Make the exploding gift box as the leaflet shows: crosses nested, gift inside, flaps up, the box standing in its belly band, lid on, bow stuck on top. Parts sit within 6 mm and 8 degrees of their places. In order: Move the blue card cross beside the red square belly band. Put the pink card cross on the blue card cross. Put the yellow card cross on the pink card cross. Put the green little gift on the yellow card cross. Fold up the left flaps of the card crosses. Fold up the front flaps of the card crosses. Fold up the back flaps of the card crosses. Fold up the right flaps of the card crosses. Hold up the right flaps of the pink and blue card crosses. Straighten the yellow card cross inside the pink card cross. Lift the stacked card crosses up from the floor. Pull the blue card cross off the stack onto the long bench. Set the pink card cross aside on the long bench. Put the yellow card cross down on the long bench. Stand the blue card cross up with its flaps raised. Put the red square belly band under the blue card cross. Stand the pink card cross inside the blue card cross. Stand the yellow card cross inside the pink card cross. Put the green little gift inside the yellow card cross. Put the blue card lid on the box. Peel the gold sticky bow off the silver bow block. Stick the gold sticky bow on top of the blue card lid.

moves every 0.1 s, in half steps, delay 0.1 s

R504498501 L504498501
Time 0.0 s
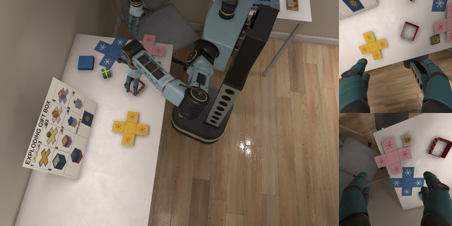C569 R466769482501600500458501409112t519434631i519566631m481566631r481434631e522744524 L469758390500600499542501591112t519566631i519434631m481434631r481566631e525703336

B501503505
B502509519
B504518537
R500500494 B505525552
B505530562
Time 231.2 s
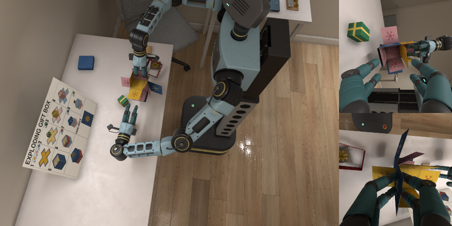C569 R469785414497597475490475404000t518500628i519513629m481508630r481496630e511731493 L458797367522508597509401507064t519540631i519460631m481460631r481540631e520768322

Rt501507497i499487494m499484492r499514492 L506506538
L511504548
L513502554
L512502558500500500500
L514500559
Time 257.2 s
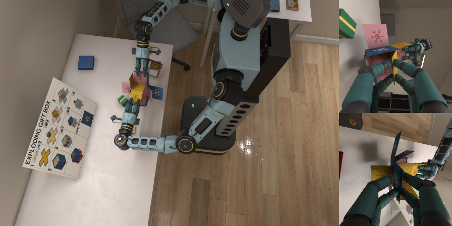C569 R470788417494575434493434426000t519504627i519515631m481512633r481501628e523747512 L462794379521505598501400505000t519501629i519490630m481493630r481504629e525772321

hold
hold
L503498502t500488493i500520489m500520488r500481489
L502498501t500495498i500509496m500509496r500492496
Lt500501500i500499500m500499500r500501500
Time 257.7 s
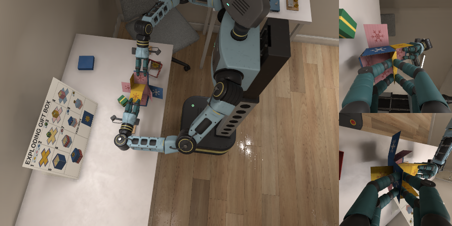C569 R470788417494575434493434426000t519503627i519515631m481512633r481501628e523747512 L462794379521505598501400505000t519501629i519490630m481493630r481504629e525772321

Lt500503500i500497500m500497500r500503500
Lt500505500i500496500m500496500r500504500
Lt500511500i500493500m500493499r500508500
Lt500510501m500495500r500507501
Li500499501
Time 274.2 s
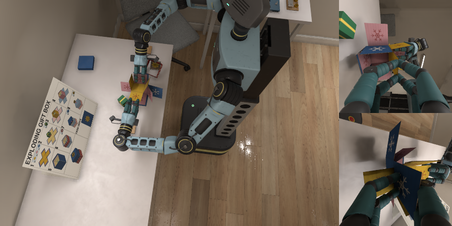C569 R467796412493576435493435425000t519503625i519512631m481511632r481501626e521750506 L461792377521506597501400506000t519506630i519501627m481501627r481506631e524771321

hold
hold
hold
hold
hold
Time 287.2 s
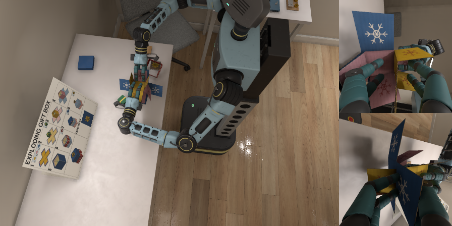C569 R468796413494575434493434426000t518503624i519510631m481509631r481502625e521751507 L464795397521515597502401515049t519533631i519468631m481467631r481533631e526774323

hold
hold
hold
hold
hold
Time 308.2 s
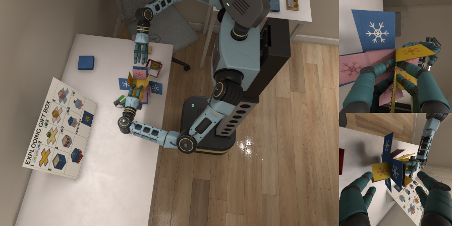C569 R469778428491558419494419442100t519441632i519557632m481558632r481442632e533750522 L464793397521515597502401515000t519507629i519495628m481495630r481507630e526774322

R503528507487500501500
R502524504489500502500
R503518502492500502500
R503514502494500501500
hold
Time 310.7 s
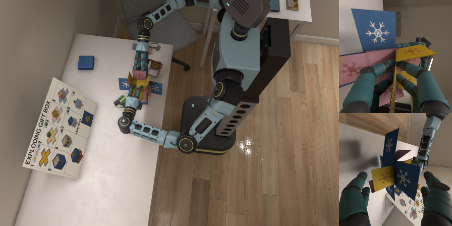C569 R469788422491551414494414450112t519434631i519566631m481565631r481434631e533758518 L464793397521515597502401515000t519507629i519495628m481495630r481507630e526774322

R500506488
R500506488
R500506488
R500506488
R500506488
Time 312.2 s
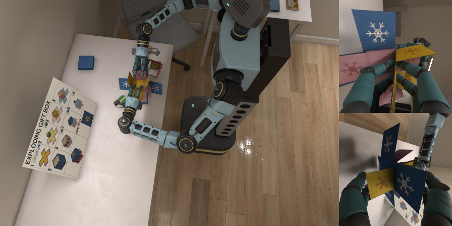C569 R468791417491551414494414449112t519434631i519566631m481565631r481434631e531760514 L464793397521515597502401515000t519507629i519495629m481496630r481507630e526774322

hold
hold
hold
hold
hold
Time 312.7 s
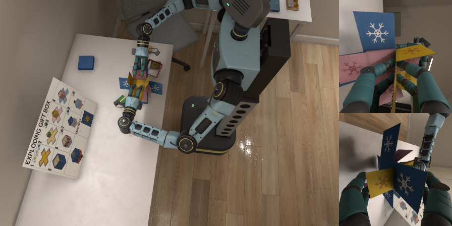C569 R468791417491551414494414449112t519434631i519566631m481565631r481434631e531760514 L464793397521515597502401515000t519507629i519495629m481496630r481507630e526774322

hold
hold
hold
hold
hold
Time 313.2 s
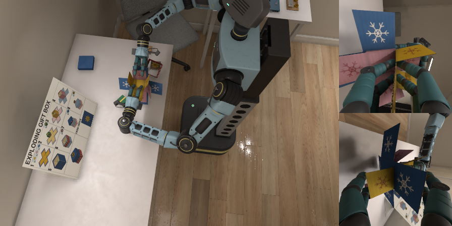C569 R468791417491551414494414449112t519434631i519566631m481565631r481434631e531760514 L464793397521515597502401515000t519507629i519495629m481496630r481507630e526774322

hold
hold
Rt500506500i500495500m500495500r500505500
R502498501503500499500
R502496501507500500500t500504500i500495500m500495500r500505500 Lt500492496r500481490
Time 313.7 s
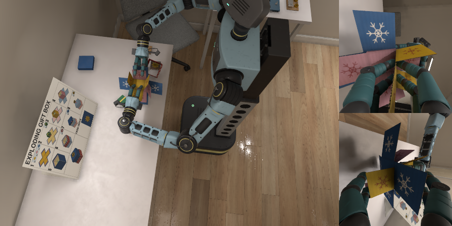C569 R468791417491551414494414449110t519437631i519564631m481563631r481436631e531760514 L464793397521515597502401515000t519507629i519495629m481496630r481507630e526774322

R503494502511500498500t500506502i500492503m500492503r500508503
R503492502513500499500t500520504i500470505m500471505r500529505e486474500
R503492502513500499500t500535501i500449498m500449498r500551499
R503492502513500499500t500535498i500448493m500448492r500554493
R503490499513500499500t500532497i500461493m500460492r500552491
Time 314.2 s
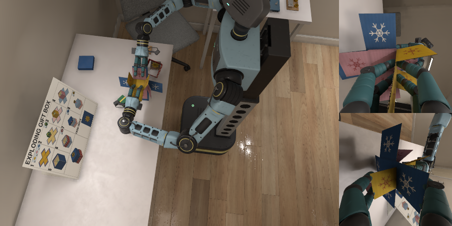C569 R468791418491558419493418443074t519449633i519539634m481539634r481448634e530756515 L464793397521515597502401515000t519507629i519495628m481497630r481508630e526774322

R502486501513500499500t500532499i500471496m500470495r500552493 Lt500491496i500512493m500522486
R502484501510500499500t500533499i500476497m500476497r500552493
R502482501507500500500 Li500509495m500518488r500478488
R503484502504500501500 Li500507497m500516490
R505492503503500499500t500532491i500469484m500468483r500552478 Lt500487494r500476487
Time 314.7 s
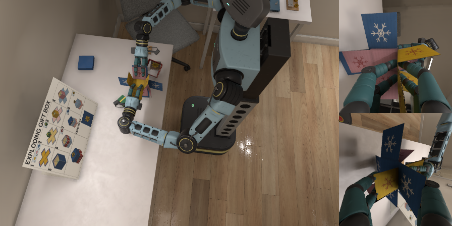C569 R468789418492566426492425434054t519458633i519528633m481527633r481457634e526751514 L464793397521515597502401515000t519510630i519498627m481500628r481511632e526774322

R502494504502500501500t500539488 Lr500474486
Rm500466484
Ri500468487m500468486r500555479
Rt500523491i500465479m500464478r500535480 Li500510494m500519488
Rt500520492i500461476m500459475r500532482 Lt500490495i500512493m500521486r500478487
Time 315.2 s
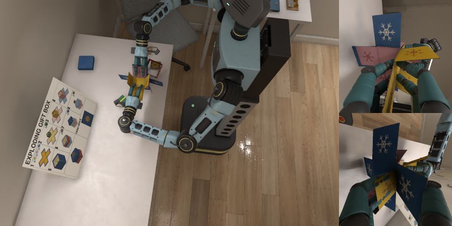C569 R468789417492567426492426433027t519480627i519523629m481524629r481480628e526750513 L465793398521515597502401515000t519508629i519495629m481496631r481508631e526774323

Ri500462479m500461479
Rt500522491i500467482m500466481r500534481 Lt500489495i500515491m500521487r500480489
Ri500472485m500471484r500532482
Ri500470483m500469483
Rt500521491i500468482m500467481
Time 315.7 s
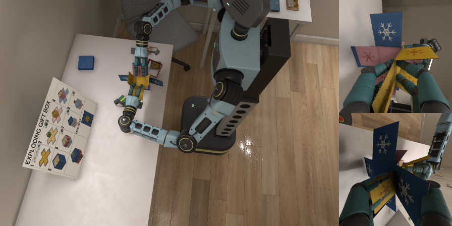C569 R468789417492566426493425434021t519481627i519518627m481518628r481481628e526751513 L465793399521515597502401515000t519508629i519495629m481495631r481507630e526774323

hold
hold
hold
Ri500470485m500469484
hold
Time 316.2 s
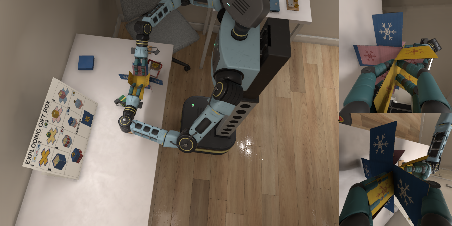C569 R468788416492566425493425434020t519479627i519515625m481516626r481479628e526751513 L465793399521515597502401515000t519508630i519495629m481495631r481507631e526774323

hold
hold
hold
hold
hold
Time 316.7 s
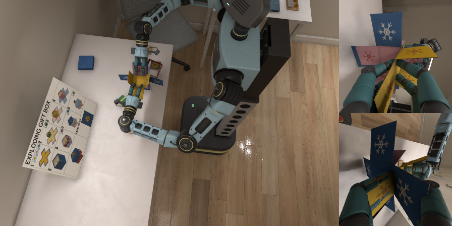C569 R468788417492566425493425434017t519480627i519514626m481514626r481480628e526751513 L465793399521515597502401515000t519508630i519495629m481495631r481507631e526774323

hold
L500500493
L501498498
L502498501
R503504514 L502498504
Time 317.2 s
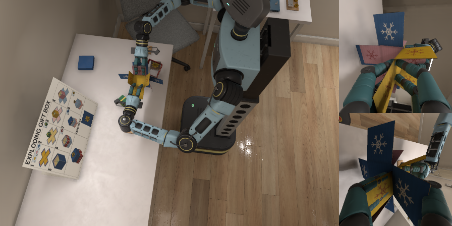C569 R468788417492565425493424435022t519478627i519516625m481517626r481478627e526751513 L465794399521515597502401515000t519507629i519494629m481494632r481506630e526774323

L503498502
Ri500471486m500470485r500537481
hold
L502496497
Lt500492496i500517490m500524486r500484491
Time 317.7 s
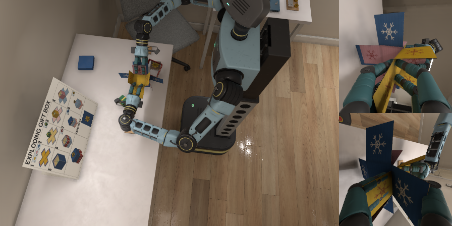C569 R468788417492566425493424435022t519477627i519515625m481516625r481477628e526751514 L465794400521515597502401515000t519506629i519494630m481494632r481505629e526775323

hold
Ri500472488m500471487
hold
hold
hold
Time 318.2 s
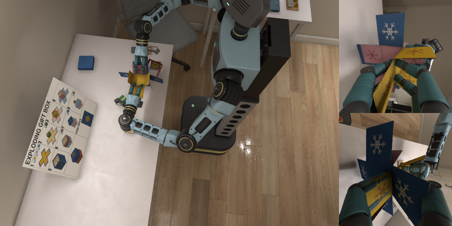C569 R468788417492566425493425435021t519477627i519515624m481516625r481478627e526751514 L465794400521515597502401515000t519506629i519494630m481493632r481505629e526775323

hold
hold
hold
Li500518489m500525484r500485492
hold
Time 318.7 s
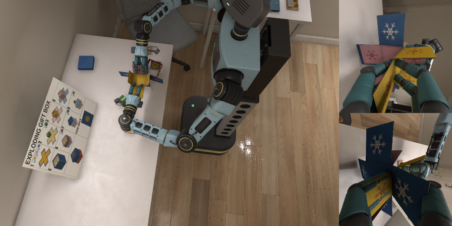C569 R468788417492565425493424435021t519477627i519514624m481515625r481477628e526751514 L465794400521515597502401515000t519506628i519494630m481493632r481504629e526775323

hold
hold
hold
hold
hold
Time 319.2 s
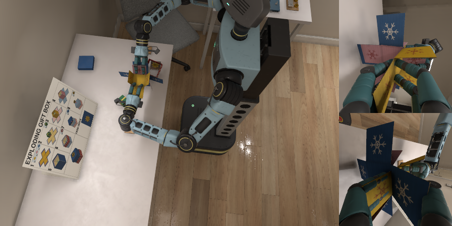C569 R468788418492565425493424435022t519477627i519515625m481516625r481477627e526751514 L465794400521515597502401515000t519506628i519494630m481493632r481504629e526775323

hold
Lt500493497r500486493
hold
hold
hold
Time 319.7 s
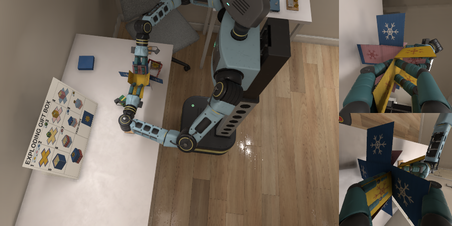C569 R468788417492566425493425435023t519477627i519516625m481516625r481477627e526751514 L465794400521515597502401515000t519506628i519494630m481493632r481504629e526775323

hold
Rt500527490m500471488
hold
hold
Li500519488r500487493
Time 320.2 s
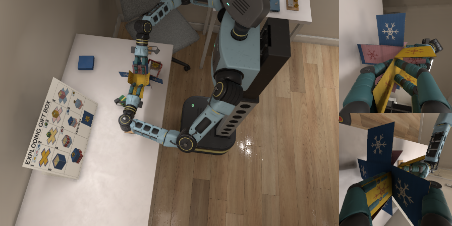C569 R468788418492566425493424435023t519477627i519516625m481516625r481477627e526751514 L465794400521515597502401515000t519506628i519494630m481494632r481504629e526775323

hold
hold
hold
hold
hold
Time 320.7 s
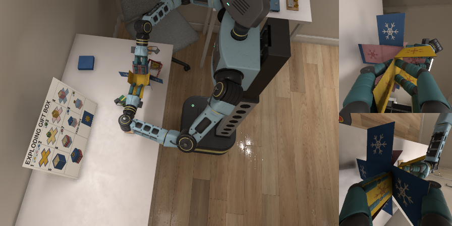C569 R468788418492566425493425435021t519478627i519515625m481516625r481478627e526751514 L465794400521515597502401515000t519506629i519494629m481494632r481505629e526774323

hold
hold
Ri500475488m500475489r500537480 Lt500493497m500525483
hold
Ri500472487m500473487
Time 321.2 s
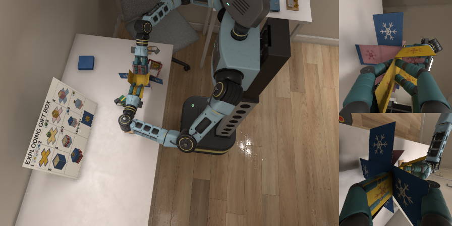C569 R468788418492566426493425434020t519479627i519514625m481515626r481478628e526751514 L465794400521515597502401515000t519506629i519494629m481494631r481505629e526774323

hold
hold
hold
hold
hold
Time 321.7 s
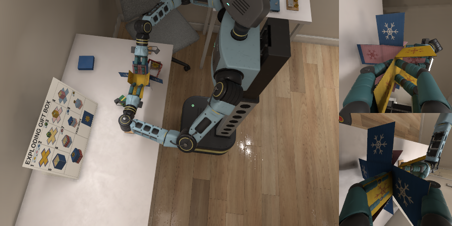C569 R468788418492566425492425434019t519479627i519514625m481514625r481479628e526751514 L465794400521515597502401515000t519506629i519494629m481494631r481505629e526774323

hold
Lm500525484r500487494
hold
hold
hold
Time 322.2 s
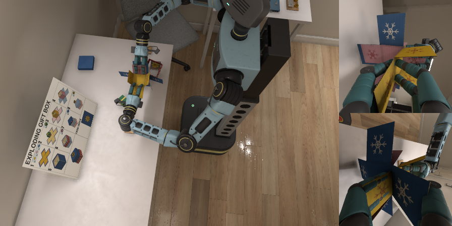C569 R468788418492566425493425435022t519478627i519516625m481516625r481477628e526751514 L465794400521515597502401515000t519506629i519494629m481494631r481505629e526775323

hold
hold
hold
hold
hold
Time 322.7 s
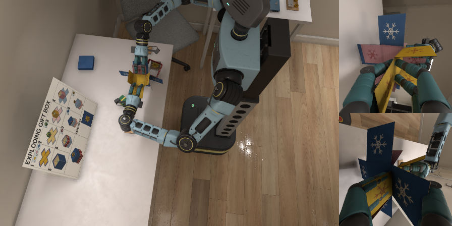C569 R468788418492566425493425435022t519478627i519516625m481516625r481478628e526751514 L465794400521515597502401515000t519506629i519494629m481494631r481505629e526775323

hold
hold
hold
Ri500471487m500472489
hold
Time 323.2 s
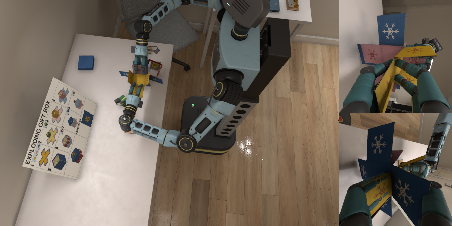C569 R468788418492565425493424435022t519477627i519516625m481516625r481477627e526751514 L465794400521515597502401515000t519506629i519494629m481494631r481505629e526775323

hold
hold
hold
hold
hold
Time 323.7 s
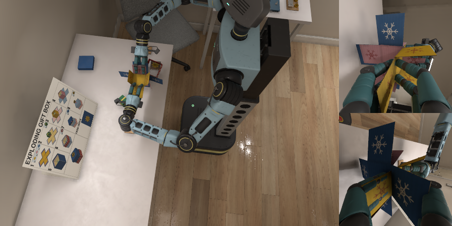C569 R468788418492566425493425435022t519477627i519515625m481515625r481477627e526751514 L465794400521515597502401515000t519506629i519494629m481494631r481505629e526775323

hold
Li500519488m500526483r500488495
hold
hold
hold
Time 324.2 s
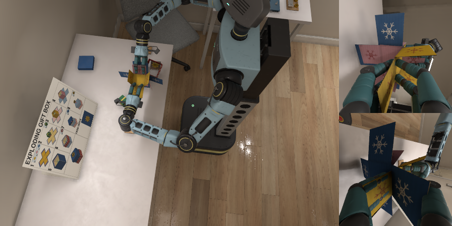C569 R468788418492566425493425434021t519478627i519515625m481515625r481478628e526751514 L465794400521515597502401515000t519506629i519494629m481494631r481506630e526774323

hold
hold
hold
hold
Rt500526489i500473488m500474489r500538479
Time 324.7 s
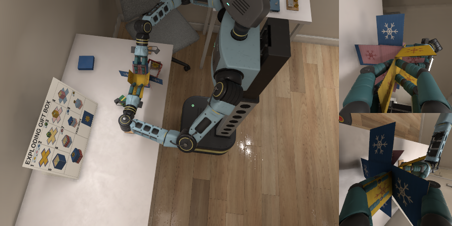C569 R468788418492566425492425434020t519478627i519514625m481515625r481478628e526751514 L465794400521515597502401515000t519506629i519494629m481494631r481506630e526774323

Rt500520493i500479492m500479493r500530487
R505506508503500499500t500507498i500491498m500491498r500511497
R504506512502500501500t500499500i500499500m500499500r500499500
R505506518497500501500t500498500i500501500m500501500r500498500
R505506525497500501500t500499500i500500501m500499500r500499500
